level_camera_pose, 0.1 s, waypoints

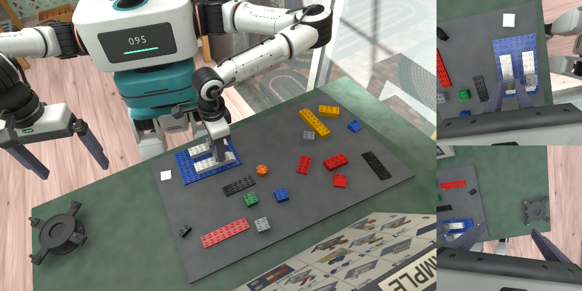R -379 481 356, 0 100 0, -99 0 -12, 128. L -68 655 506, 0 100 0, -35 0 94, 31. Base. Camera 718, -8 77 63, 99 10 0
R405620339500600500401500488128 L483664376500600500465500594031 B500500500

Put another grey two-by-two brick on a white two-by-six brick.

L483666376500600500465500594021 B500500499
